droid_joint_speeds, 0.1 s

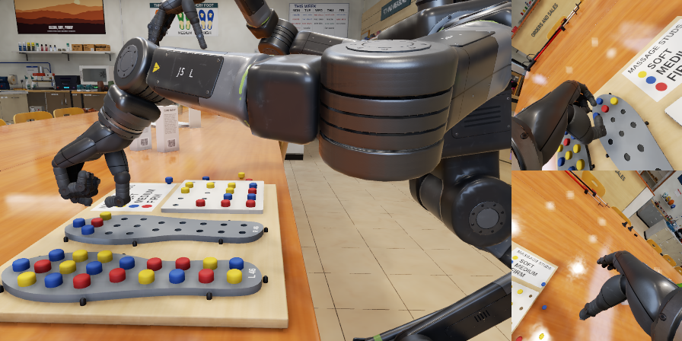R joints 112 27 -64 86 -113 102 -129, 582 -117 323, 0 0 -100, 100 0 0, 96, tips 15 -12 123, 21 106 124, 4 106 125, -13 107 122, -28 104 102. L joints 80 52 -69 95 58 -66 36, 610 265 50, 0 0 -100, -99 13 0, 11, tips 17 -28 106, 17 -65 108, 6 -44 73, -10 -41 63, -22 -39 57. Torso joints 181. Camera 345 770 230, 6 -97 -22, -100 -6 1

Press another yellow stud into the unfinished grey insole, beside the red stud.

[0.00, 0.00, 0.00, -0.01, 0.00, 0.00, 0.00, 0.00, 0.000, 0.000, 0.000, 0.000, 0.000, 0.000, 0.000, 0.000, 0.000, 0.000, 0.000, 0.000, 0.000, 0.000, 0.000, -0.04, -0.19, -0.01, 0.31, -0.07, -0.08, 0.04, 0.88, 0.000, 0.000, 0.000, 0.000, 0.000, 0.000, 0.000, 0.000, 0.000, 0.000, 0.000, 0.000, 0.000, 0.000, 0.000, -0.001]
